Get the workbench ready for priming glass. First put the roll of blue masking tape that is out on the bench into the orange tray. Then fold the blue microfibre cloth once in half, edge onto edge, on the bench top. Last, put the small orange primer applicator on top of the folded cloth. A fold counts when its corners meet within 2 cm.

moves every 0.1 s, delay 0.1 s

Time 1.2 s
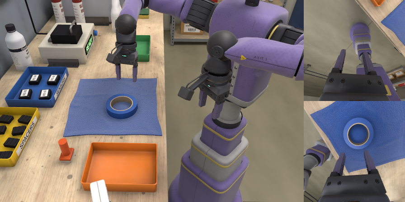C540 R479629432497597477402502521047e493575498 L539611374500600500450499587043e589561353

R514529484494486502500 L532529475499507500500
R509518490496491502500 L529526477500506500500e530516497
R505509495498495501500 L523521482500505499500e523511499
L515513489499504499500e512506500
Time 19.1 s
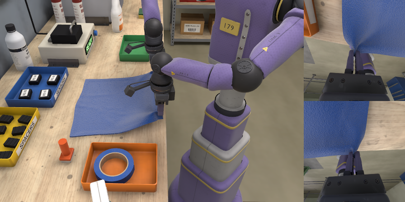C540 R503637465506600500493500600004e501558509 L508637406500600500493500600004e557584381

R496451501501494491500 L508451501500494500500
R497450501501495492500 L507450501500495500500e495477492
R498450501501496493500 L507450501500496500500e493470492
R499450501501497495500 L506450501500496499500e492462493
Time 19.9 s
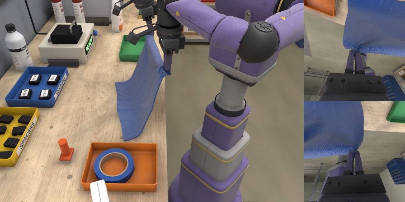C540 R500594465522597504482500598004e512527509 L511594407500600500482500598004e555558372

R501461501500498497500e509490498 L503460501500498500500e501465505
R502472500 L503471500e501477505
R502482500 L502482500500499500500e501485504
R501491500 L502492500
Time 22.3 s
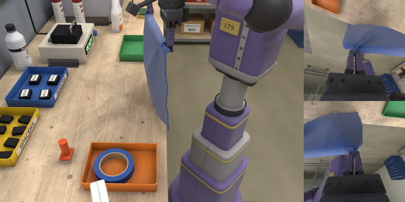C540 R500578465526597505480500598004e517523510 L512578407501600500480500598004e556542374

hold
hold
hold
hold
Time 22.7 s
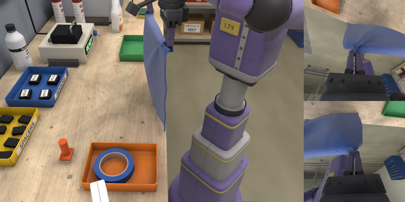C540 R500578465526597505480500598004e517523510 L512578407501600500480500598004e556542374

hold
R501500500 L501500499
R497503499 L497503498500499502500
R492506498501499501500 L492506497499499504500
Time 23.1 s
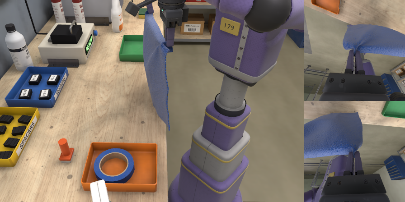C540 R499579465526597505480500598004e517523510 L511578407500600500480500598004e556542374

R482509497500499503500 L482510494498500507500
R473511495499499504500 L474512492498500510500
R469512494500499505500 L470513492497499512500
R468514494500500506500 L468514492497499514500
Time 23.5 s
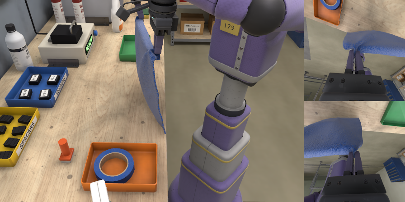C540 R490583463523597505479500598004e511525507 L502583405489599498480500598004e554544375

R469520494499500507500 L469520493497500515500
R471525494498500507500 L471525493497500515500
R472529494499499507500 L472529493497500515500
R472530495499499507500 L472530493496500516500
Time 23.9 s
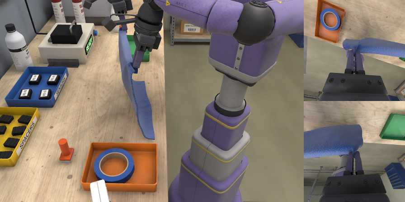C540 R476593460515599503480500598004e503530502 L487593402469595494480500598004e552550377

R472530495499500507500 L472530493496499516500
R472530495498500507500 L472530493497499515500
R472531495498500506500 L473530493497500515500
R476531495499500506500 L478531494497500513500
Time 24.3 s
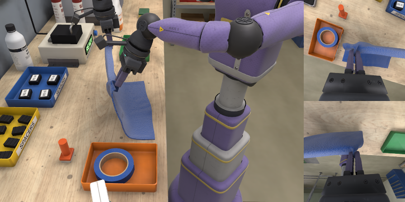C540 R462607457506600501480500598004e496536496 L474607399449585489479500598004e550559380

R491530498499499506500 L493530497499500503500
R508527502 L509527500502499492500e497510513
R520522505 L521523503503499486500
R525518506500500501500e500502502 L526519504503499484500
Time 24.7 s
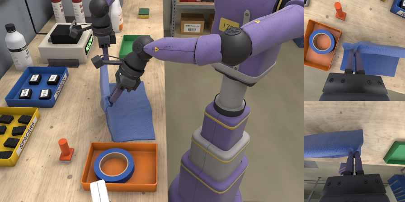C540 R460620457501600500479500598004e492540491 L471620398450586490480500598004e548567384

R527517506e500501501 L528519505504500482500
R528519507e499503499 L529520505504500482500
R529522507e498505498 L530522505504499482500
R530523507e497507497 L531523505503499483500
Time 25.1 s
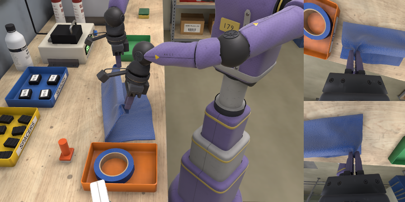C540 R471629459500600500479500598004e493541492 L482629400473596495480500598004e548570386

R530523507 L531524506503500484500
R528522507 L529522505503500486500
R522516505 L522516503502499489500
R515509503 L516510502501499493500
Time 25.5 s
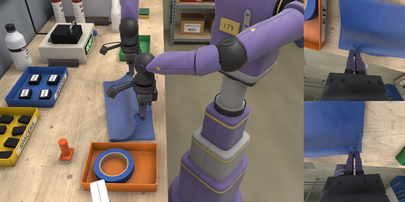C540 R482639461500600500479500598004e491544491 L493639403495600499480500598004e549575389

R509504502 L510505501
L505500500500500499500
hold
L503499499
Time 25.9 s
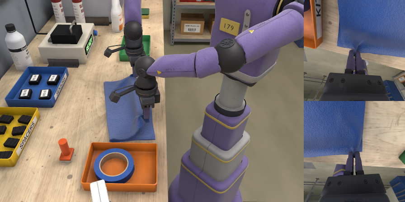C540 R484641462500600500479500598004e491546491 L496641403499600500480500598004e549576390

hold
hold
R506501500500501500500 L505500498500500500500
R509503498500502500500 L507502497500501499500
R513504497501503500500 L509504496500503499500
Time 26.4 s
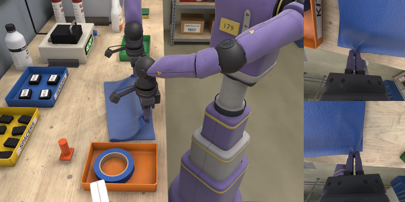C540 R485642461500600500481500598004e491546491 L496641403500600500480500598004e549577390

R515505496501504500500 L510506495500504500500
R514504495500503501500 L509505495500503500500
R512503497500502501536 L507503496500502500536
R507501499500502500500 L505501498
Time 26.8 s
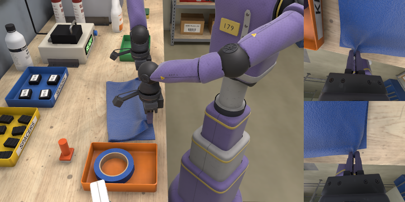C540 R490644459499600500485499599004e490549490 L499644401500600500485500599004e550578387

R504500500
hold
hold
hold
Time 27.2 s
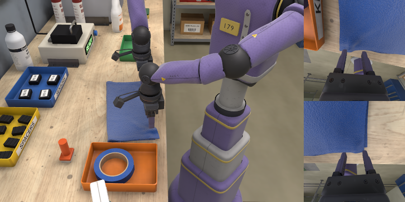C540 R491644459500600500487499599040e490550490 L499645401500600500486500599040e551578387

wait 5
L503498501
hold
L503499500
hold
R502498500 L503498500
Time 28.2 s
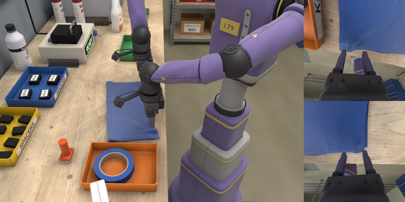C540 R491644459500600500487500599040e490550490 L499644401500600500486500599040e551578386

R502494500 L503492499
R502488500 L502484497
R501477500 L502472494
R500467499500500500508e508477508 L502460491
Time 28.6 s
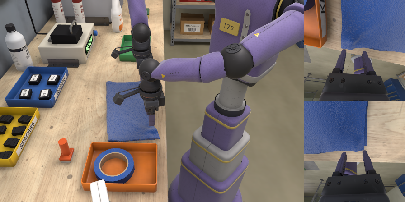C540 R491641459500600500487500599040e491549492 L499640400500600500486500599040e551577384

R499463497e508471502 L502453487e499474486
R497465495501500500510 L501450483e500471488
R496474495 L500449481500501500500e500472491
R498484497500500500500 L500450480
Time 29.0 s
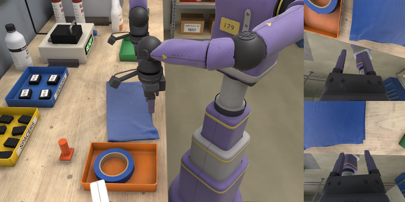C540 R489626457500600500487499599050e494537494 L499619393500600500486500599040e552566377

R500492499 L500453481
L501458484
L502469488
L502480492
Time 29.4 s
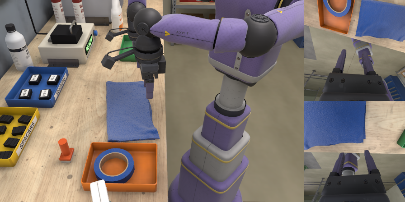C540 R488623457500600500487500599050e496534494 L498600386500600500487500599040e553555374

L502490496
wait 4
L503500500
hold
hold
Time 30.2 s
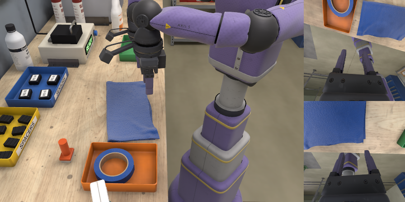C540 R488623457500600500487500599050e496534494 L498597384500600500487500599040e554553374

hold
R499499501
R494498501498501502500
R486498500496502505500e503508511
R478498500494503507500e504514517 L503500501
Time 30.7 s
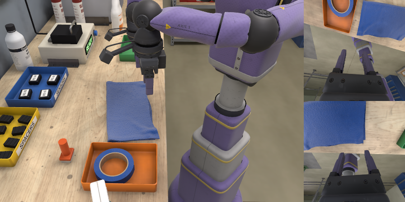C540 R487623457499600499487501599050e496534495 L498597384500600500487500599040e554553374

R472497501493504509500e505518519
R467498502492505510500e506522520
R465500501491504510500e506529519
R464502499490503511500e507537519
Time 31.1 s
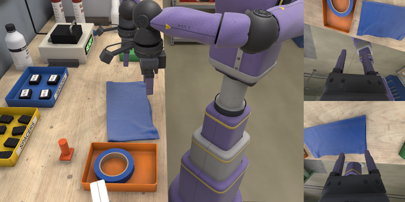C540 R474623457487599489492510599050e499541503 L498597384500600500487500599040e554553374

R465506494490503511500e504544513
R468509486491501510500e501549503
R471512477492499509500e498551493
R474512466493496509500e494550481
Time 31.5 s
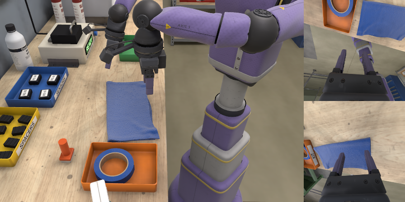C540 R458625454473593476493523597050e500558508 L498597384500600500487500599040e554553374

R478509453494492510500e490544469
R482503442496489510500e487537459
R486495434498487511500e486528451
R489486429499486513500e486518446
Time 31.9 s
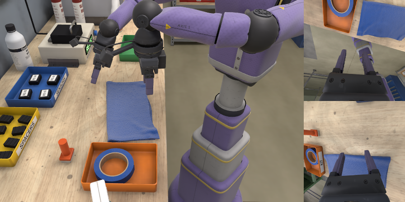C540 R447630434465587464480530593050e497577496 L498597384500600500486500599040e554553373

R492478428501485515500e487507444
R496470431502485516500e489498445
R499464436503485517500e493492448
R501462444503487516500e496488453
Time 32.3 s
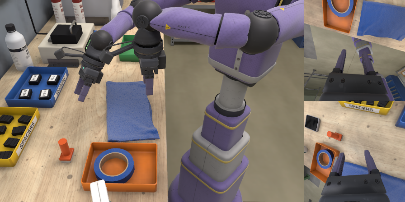C540 R443622403457579457454522586050e491580473 L498597384500600500486500599040e554553374

R503463454503489515500e498486460
R504466464503491514500e500486467
R504473474502494511500e501488473
R504482484501496507500
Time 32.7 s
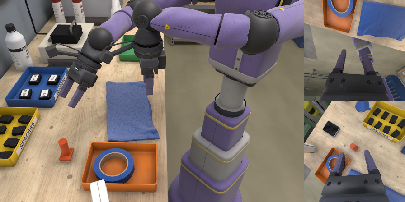C540 R443607382448571453437505577050e490575457 L498597384500600500487500599040e554553374

R503491493
hold
R503498500500500501500
hold
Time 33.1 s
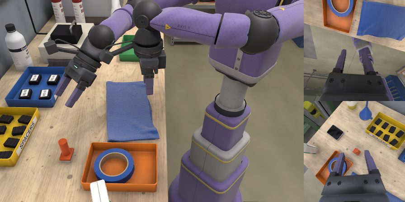C540 R443602378445568452434500575050e490573454 L498597384500600500487500599040e554553374

R503499501500500500500
R502501501 L503501500
R502506501e503513494 L503506500e497513504
R503513500e504525493 L502514500e496526503
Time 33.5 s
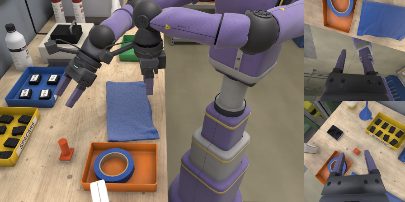C540 R443603378445568452434500575050e490573454 L498597384500600500487500599040e554553374

R503521500e504531493 L502520500e496533503
R502525500e505532493 L503525500e496536503
R502524501e505529493 L503525501e497533503
R503520501e503525494 L503521501e497527503
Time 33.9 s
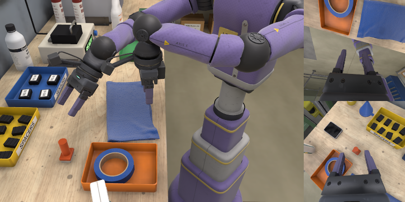C540 R443611378445568452434500575050e492586452 L498606384500600500487500599040e553566374

R503518501e502523494 L503519501e497524503
R502517501e502522494 L503517500e496522503
R502516500e501520494 L502516500e496521503
R502517500e501522494 L503517501e496523503
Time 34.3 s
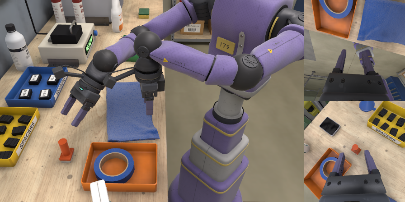C540 R443620378445568452434500575050e493597452 L498615384500600500486500599040e552578374

R502517501e502524494 L503518501e496524503
R502517501e502523494 L503518500e496524503
R502517501e502523493 L503517500e496524503
R503513500e502523493 L502514500e496522503
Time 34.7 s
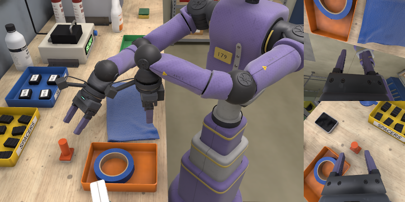C540 R443628378445568452434500575050e493607451 L498623384500600500486500599040e552589374

R503506500e502517493 L502507501e495516504
Re502507494 Le497507504
hold
hold
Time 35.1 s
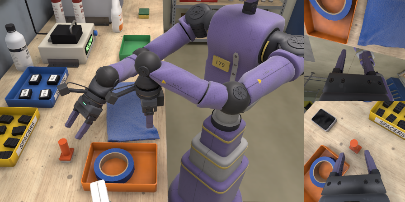C540 R443632378445568452434500575050e494615450 L498627384500600500487500599040e551596375

hold
R501500500
R499502499
R497504497
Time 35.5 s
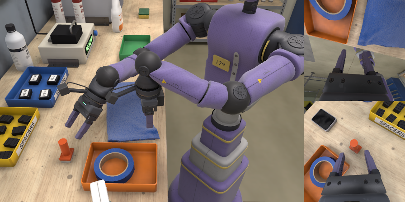C540 R443632378445568452434500575050e494614450 L498627384500600500487500599040e551596375

R494508493
R490511490
R489513489
R489512490
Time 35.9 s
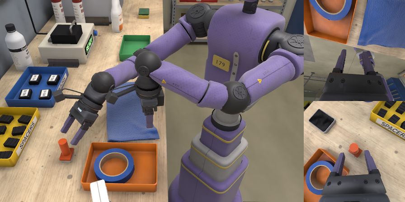C540 R439636375445568452434500575050e495613445 L498627384500600500487500599040e551596375

R493509493
R497505496
R500502499
hold
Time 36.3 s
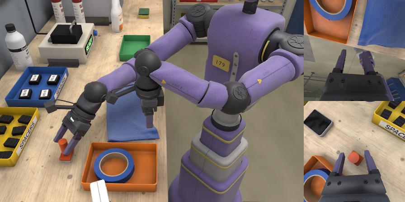C540 R434641371445568452434500575050e496609438 L498627384500600500487500599040e551596375

hold
R504498502500500500460
R504498502500500500460
R503499502500500500460
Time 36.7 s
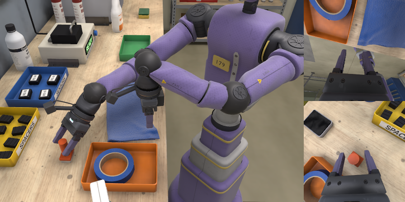C540 R434641370445568452434500575044e497608437 L498627384500600500487500599040e551596375

R503499502500500500470
hold
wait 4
R504498502 L503499500
R504493502e503493494 L503494500e498497505
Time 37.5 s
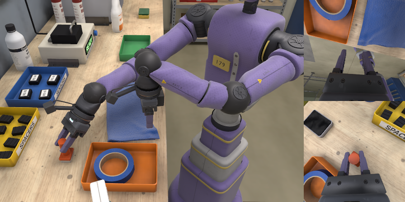C540 R434641370445568452434500575023e497608437 L498627384500600500487500599040e551596375

R503484502500500501500e506484492 L503486500e497492508
R504477501e507477491 L503479501499500500500e497485510
R505475502e506475492 L503476501e497482509
R505477502e505474492 L503478501e498480508
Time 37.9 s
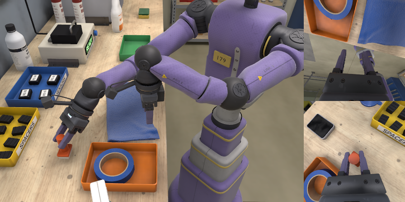C540 R434635370445568452434500575023e498604436 L498621384500600500487500599040e550593377

R504483502e505473491 L502484500e499481505
Re504482492 L502492500
hold
hold
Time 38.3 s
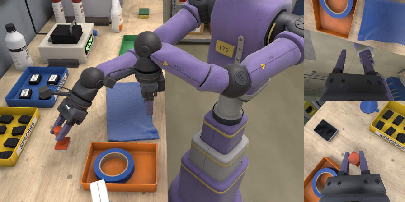C540 R434629370445568452434500575023e500595434 L498614384500600499487501599040e550587379

hold
hold
R507497507500499500500
R512498513500497500500
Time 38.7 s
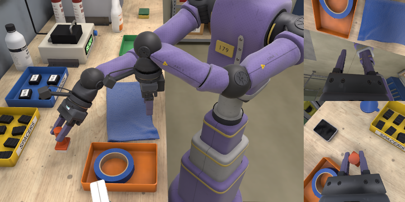C540 R434629370445568452434500575023e500596434 L498614384500600499487501599040e550587379

R519498522500494500500
R526499530500492500500
R531499537500490500500
R533500540500488500500
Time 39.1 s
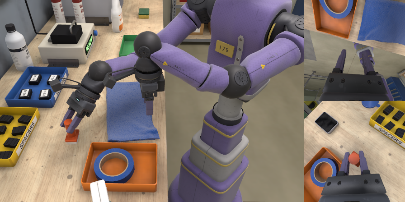C540 R441629379449568448429500570023e501608447 L498614384500600499487501599040e550587379

R534500541500487499500
R534500540500487499500
R534500540500487500500e511509545
R534500541500487500500
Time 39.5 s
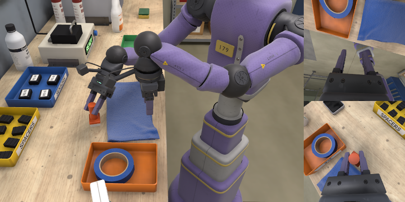C540 R455628397459568439417500556023e504617469 L498614384500600499487501599040e550587379

R534501541501488499500
R533501540501488499500
R531504537500489499500
R527507531500492500500
